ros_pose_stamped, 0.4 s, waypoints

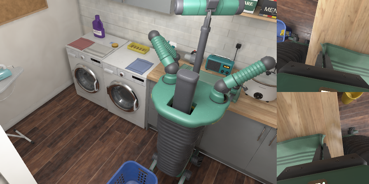R 364 -266 925, 3 0 -100, -100 -4 -3, 7. L 344 278 925, 3 0 -100, 100 4 3, 6. Base. Camera -1240 -322 2205, 64 40 -66, 54 -84 1
right_pose: {position: {x: 0.3635, y: -0.2661, z: 0.9253}, orientation: {x: -0.720, y: 0.693, z: -0.012, w: 0.012}}
right_gripper: {position: 0.0066}
left_pose: {position: {x: 0.3441, y: 0.2777, z: 0.9253}, orientation: {x: 0.694, y: 0.720, z: 0.012, w: 0.011}}
left_gripper: {position: 0.0065}
base: {forward: 0.0000, left: 0.0000, turn_left: 0.000}

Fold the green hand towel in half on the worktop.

right_pose: {position: {x: 0.3602, y: -0.2676, z: 0.9836}, orientation: {x: -0.720, y: 0.694, z: -0.009, w: 0.009}}
right_gripper: {position: 0.0055}
left_pose: {position: {x: 0.3427, y: 0.2754, z: 0.9840}, orientation: {x: 0.695, y: 0.719, z: 0.008, w: 0.007}}
left_gripper: {position: 0.0057}
base: {forward: 0.0000, left: -0.0001, turn_left: 0.000}
